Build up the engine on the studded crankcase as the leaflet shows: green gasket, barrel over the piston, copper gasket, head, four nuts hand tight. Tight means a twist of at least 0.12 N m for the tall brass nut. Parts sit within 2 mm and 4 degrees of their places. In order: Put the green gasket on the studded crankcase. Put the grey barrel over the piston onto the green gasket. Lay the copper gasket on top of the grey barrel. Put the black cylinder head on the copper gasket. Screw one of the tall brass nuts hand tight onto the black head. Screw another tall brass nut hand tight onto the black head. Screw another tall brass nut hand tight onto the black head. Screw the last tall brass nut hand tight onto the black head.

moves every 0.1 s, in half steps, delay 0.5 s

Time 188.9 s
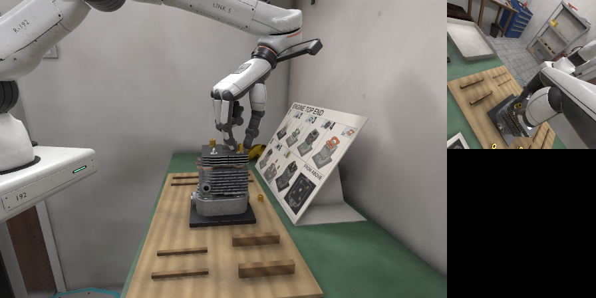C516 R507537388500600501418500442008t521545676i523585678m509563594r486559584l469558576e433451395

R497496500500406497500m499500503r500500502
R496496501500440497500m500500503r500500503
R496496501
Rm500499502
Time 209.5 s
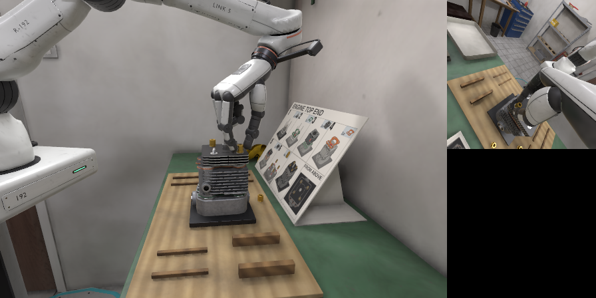C516 R508538388500600501418501443008t521546677i523586678m510564589r486561580l469559572e433451395

R497496500500406497500m499502505l501500502
R497496503500438497500m500501503r499500503l501500502
Rl500500502
Rl500500503
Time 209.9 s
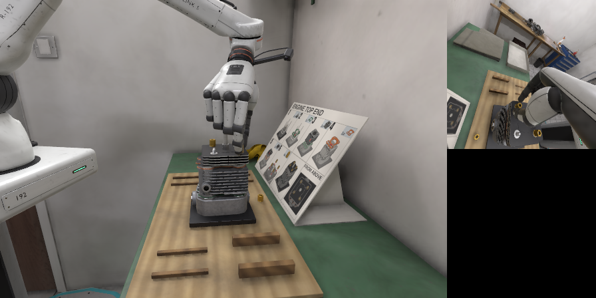C516 R508538388499600500487500401008t521545676i522588678m509560599r486557590l469556579e415434398

R497498500500500497500
Rl501500502
hold
Rt500502500i500498500
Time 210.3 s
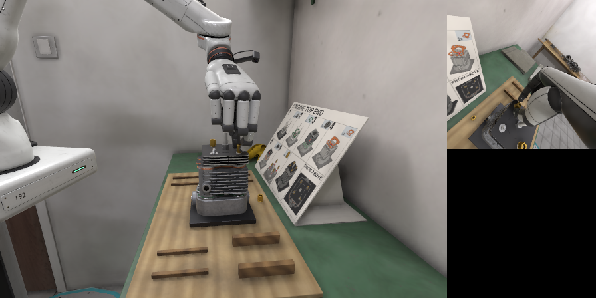C516 R508538388499600500533500406009t521545676i522588678m509562604r486557593l470556581e404427395

Rt500505500i500496500
R499498498500502500500i500496500
R499498498500508500500t500501500i500498500
R497498497500516500500t501511497i502489497m500500498r500500497l500500499
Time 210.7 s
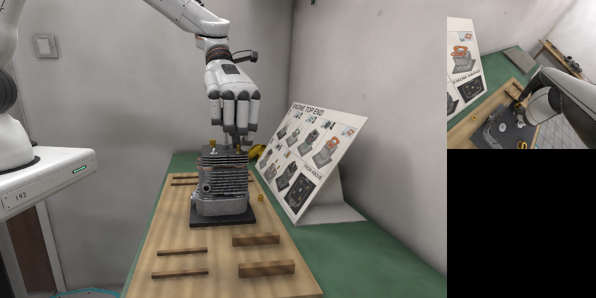C516 R508537388500600500533500406009t521545676i522588678m509562605r485557594l470556584e402426395

R497498497500548500500t502520493i503480493m500499495r500500496l500500496
R499498498500582500500t502523492i504478492r500500496l501501496
R499498498501600502500t502521493i503481493m500500495r500500496l501501496
R497498497501604502500t503519494i503483494m500500495r500500496l501501497
R499498498501602502500t504517494i502485494r500501496l501501497
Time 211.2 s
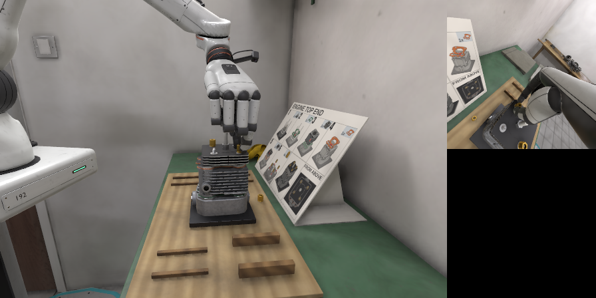C516 R508537388500600500529499404003t521549677i522584678m509562605r485557594l470556584e404427396

R499498498501602502500t504516495i502487495m500500496r500501496l500501497
R499500498503604503500t504513496i502489496m500500496r500501496l500501497
R497498497504604502500m500500496r500501496l500501497
R497498497503604500500t504512496m500500496r500501496l500501497
